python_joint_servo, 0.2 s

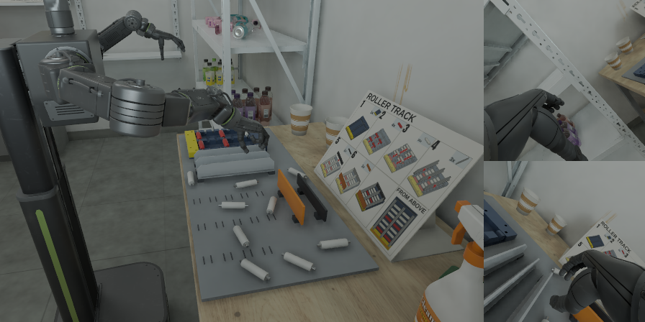R joints 90 64 -106 119 34 -55 75, 542 -237 113, 20 -1 -98, 98 4 20, 34, tips 13 16 104, 20 62 105, 5 63 105, -8 34 55, -18 33 50. L joints 133 116 -104 130 78 -68 16, 389 440 280, 31 0 -95, -95 0 -31, 81, tips 13 10 103, 18 -89 104, 3 -90 105, -11 -90 102, -24 -88 86. Torso joints 787. Base. Camera 252 -1100 541, 25 85 -46, 96 -28 0
right.servo_j([1.576, 1.109, -1.846, 2.083, 0.593, -0.964, 1.308])
right.gripper.move(0.034)
right.move_thumb(0.013, 0.016, 0.104)
right.move_index(0.020, 0.062, 0.105)
right.move_middle(0.005, 0.063, 0.105)
right.move_ring(-0.008, 0.034, 0.055)
right.move_little(-0.018, 0.033, 0.050)
left.servo_j([2.322, 2.028, -1.810, 2.274, 1.354, -1.184, 0.276])
left.gripper.move(0.081)
left.move_thumb(0.013, 0.010, 0.103)
left.move_index(0.018, -0.089, 0.104)
left.move_middle(0.003, -0.090, 0.105)
left.move_ring(-0.011, -0.090, 0.102)
left.move_little(-0.024, -0.088, 0.086)
torso.move(0.787)
base.move(0.000, 0.000, 0.000)

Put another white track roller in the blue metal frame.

right.servo_j([1.620, 1.367, -1.869, 2.074, 0.812, -0.807, 0.979])
right.move_index(0.020, 0.061, 0.105)
right.move_ring(-0.009, 0.034, 0.055)
left.servo_j([2.322, 2.026, -1.810, 2.273, 1.353, -1.185, 0.277])
